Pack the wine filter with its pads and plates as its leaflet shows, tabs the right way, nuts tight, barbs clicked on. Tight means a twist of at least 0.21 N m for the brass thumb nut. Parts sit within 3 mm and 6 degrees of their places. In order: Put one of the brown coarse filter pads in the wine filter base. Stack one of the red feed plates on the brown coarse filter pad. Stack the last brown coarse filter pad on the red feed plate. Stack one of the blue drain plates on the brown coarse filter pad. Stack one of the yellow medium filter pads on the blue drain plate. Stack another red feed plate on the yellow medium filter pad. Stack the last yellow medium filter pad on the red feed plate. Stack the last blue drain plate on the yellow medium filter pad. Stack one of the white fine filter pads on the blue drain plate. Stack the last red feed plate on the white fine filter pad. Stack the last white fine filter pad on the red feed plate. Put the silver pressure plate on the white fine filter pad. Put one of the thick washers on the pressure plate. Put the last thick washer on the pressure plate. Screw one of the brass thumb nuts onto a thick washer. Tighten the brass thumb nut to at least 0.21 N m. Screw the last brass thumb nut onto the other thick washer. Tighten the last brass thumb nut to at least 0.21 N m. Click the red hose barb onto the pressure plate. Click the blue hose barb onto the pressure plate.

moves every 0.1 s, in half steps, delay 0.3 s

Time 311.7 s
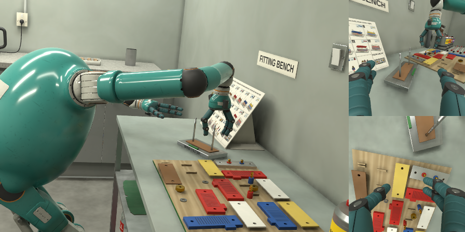C514 R553608648500600501591500541068t500456646i512542647m488542647e519552581 L510612722583509445445500416126t500575645i512426647m488426647e393594783

R510530429499508502500
R511528427499510502500
R510528424500510500500e472492457
R510528424500508500500
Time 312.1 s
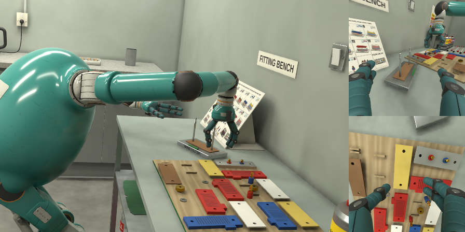C514 R555614632501600500593499536068t500456646i512542647m488542647e514553570 L510612722583509445445500416126t500575645i512426647m488426647e393594783

R510530424500508500500
R510532424500510500500
R509528426500510500500
R507524432500508500500
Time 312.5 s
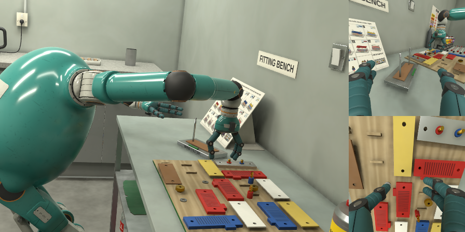C514 R558620616500600500596500529068t500456646i512542647m488542647e509552561 L510612722583508445445500416126t500575645i512426647m488426647e393594783

R504522439500506500500
R505518455500506500500
R504514467
R504506484
